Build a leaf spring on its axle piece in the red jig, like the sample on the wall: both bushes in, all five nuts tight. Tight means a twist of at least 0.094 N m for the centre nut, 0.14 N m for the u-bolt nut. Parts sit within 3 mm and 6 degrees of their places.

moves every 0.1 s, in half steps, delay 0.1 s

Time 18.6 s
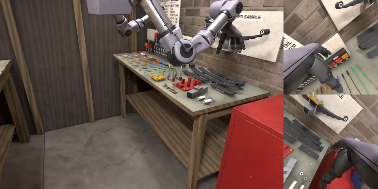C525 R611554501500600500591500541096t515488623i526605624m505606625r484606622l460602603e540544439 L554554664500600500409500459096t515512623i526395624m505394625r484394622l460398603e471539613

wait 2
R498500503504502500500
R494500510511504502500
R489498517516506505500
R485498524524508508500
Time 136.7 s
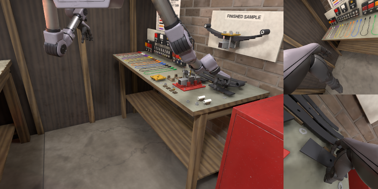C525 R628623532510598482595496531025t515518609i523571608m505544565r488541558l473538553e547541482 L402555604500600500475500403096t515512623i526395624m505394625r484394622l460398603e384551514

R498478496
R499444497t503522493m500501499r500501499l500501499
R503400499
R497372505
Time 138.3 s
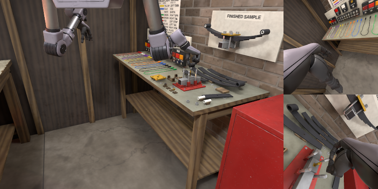C525 R589589554510598481596496528006t516530607i522557608m505543571r489541563l473538557e527549481 L403555604500600500475500403096t515512623i526395624m505394625r484394622l460398603e384551515

hold
R496500502t500504500i500495500m500500501l500500501
Rt500506500i500495500
Rt500507500
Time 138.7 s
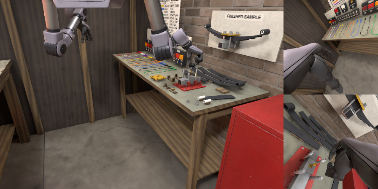C525 R588589554509598481596496528002t516531608i521552610m505544574r489541566l473538559e527549481 L402555604500600500475500403096t515512623i526395624m505394625r484394622l460398603e384551515

R500500500i500498500
Rt500505500 B499499501
Rt500505500 B495495506
Rt500505500 B490488513
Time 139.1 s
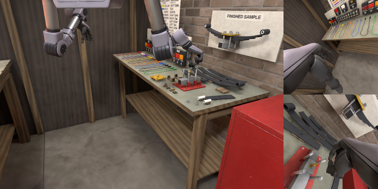C525 R588589554509598481596496529000t516537609i521550610m505543574r489541566l473538560e527549481 L402555604500600500475500403096t515512623i526395624m505394625r484394622l460398603e384551514

Rt500505500 B484481520
Rt501504497i500496497 B478474528
Rt502511493i499489492m500500497r500500498l500500498 B473469534
Rt503518488i499482486r500500497 B469463540
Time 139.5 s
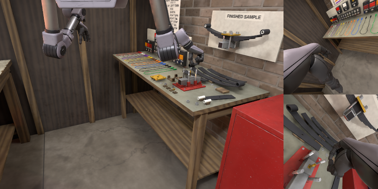C525 R590589554511598482593496536000t516540608i521550609m505544574r489541566l473538559e535549477 L400555589500600500483500401096t515512623i526395624m505394625r484394622l460398603e390551498

Rt504519488i499482486m500500497l500500497 B465458545
Rt504518489m500500497r500500497 B462453550
Rt505516491i499486489m500500497r500500497l500500498 B459449554
Rt504511494i499490493m500500497l500500498 B457447557
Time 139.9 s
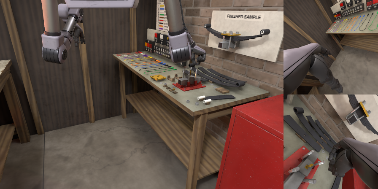C525 R593589554513598483587496549000t513543606i521547608m505544569r489541562l473538556e549549470 L400555562500600500497500400096t515512623i526395624m505394625r484394622l460398603e402551471

Rt504509496i499493495m500500497r500500497l500500498 B454444561
Rt505509496m500500497r500501498l500501498 B454443561
Ri500492494 B454443561
Rt504511494i499490493 B454442561
